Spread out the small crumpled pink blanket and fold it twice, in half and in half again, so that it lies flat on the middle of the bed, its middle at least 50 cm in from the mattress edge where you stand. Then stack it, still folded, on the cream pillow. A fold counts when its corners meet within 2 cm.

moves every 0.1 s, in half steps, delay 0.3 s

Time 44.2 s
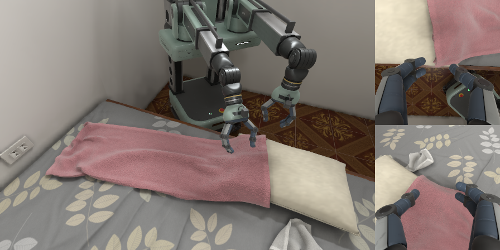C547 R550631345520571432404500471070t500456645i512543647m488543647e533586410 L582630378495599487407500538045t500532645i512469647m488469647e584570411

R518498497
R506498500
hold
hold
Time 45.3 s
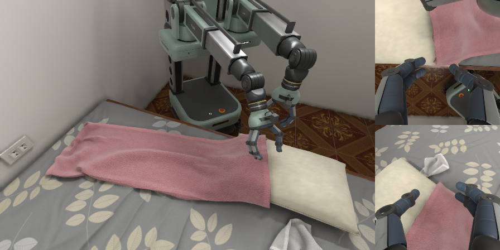C547 R566632342524569432406500466070t500456645i512543647m488543647e542587407 L582630379495599487407500538045t500532645i512469647m488469647e584570411

R500500500 L500500500
R500508500e500510498 L500508500e500510498
R500524500e500526500 L500524500e500526498
R500542500e500542500 L500542500e500544500
R500552500e500554500 L500554500e500554500
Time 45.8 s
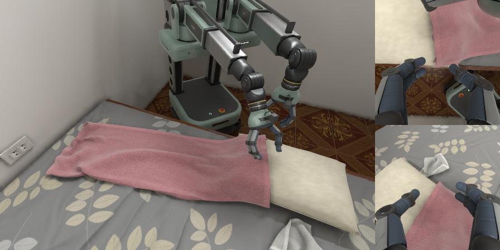C547 R566632342524569432406500466070t500456645i512543647m488543647e542587407 L582630378495599487407500538045t500532645i512469647m488469647e584570411

R500556500e500558500 L500556502e500558500
R500558500e500558500 L500558502e500560500
R500546502e500550500 L500546502e500548500
R500542502e500546500 L500544500e500546498
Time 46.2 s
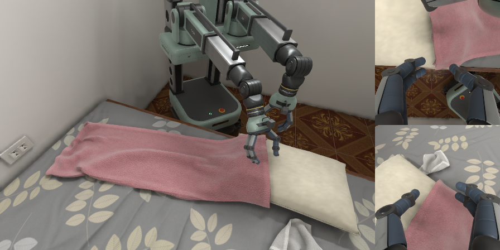C547 R566641342524569432406500466070t500456645i512543647m488543647e542596407 L582639378495599487407500538045t500532645i512469647m488469647e584579411

R500536502e500540500 L500536500e500540498
R500524500 L500524500
hold
hold
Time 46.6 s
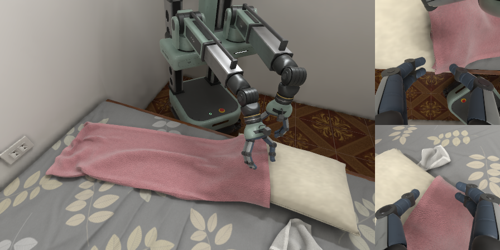C547 R566649342524569432406500466070t500456645i512543647m488543647e542604407 L582647378495599487407500538045t500532645i512469647m488469647e584587411

hold
R502506496 L500508500t500503500i500497500m500497500
R504514490 L500518500
R507528480 L498534500i500497500m500497500
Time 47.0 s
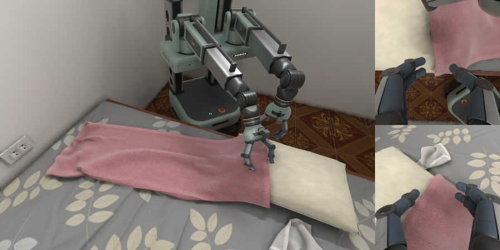C547 R566651342524569432406500466070t500456645i512543647m488543647e542605407 L582649378495599487407500538045t500532645i512469647m488469647e584589411

R509538474 L496546500
R510544467 L496556500
R510548467 L496560500
R510550465 L496560500
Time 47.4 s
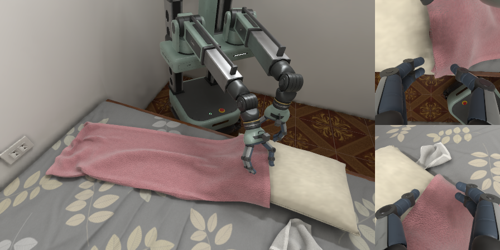C547 R566655339524569432406500466070t500456645i512543647m488543647e543609404 L582654378495599487407500538051t500534645i512467646m488467647e583593411

R510550467 L496560500
R509550472 L496550500
R507550476 L496554500
R505542484 L498544500i500499501
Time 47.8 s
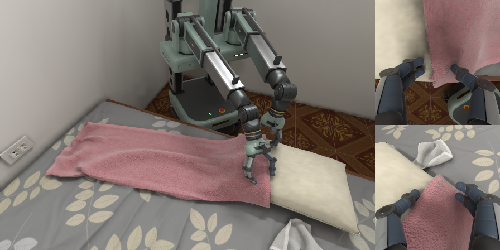C547 R568663333525569432406500466070t500456645i512543647m488543647e545616398 L581662378495599486407501538050t500534645i512467646m488467646e583601411

R504532490t500505501i500495500m500495500 Lt500496501i500504501m500504502
L498524500t500497501m500504501
Rt500505500i500495500 L498520500t500497501i500505500m500504501
Rt500505500i500495500 L496520502t500496501i500505500m500505501
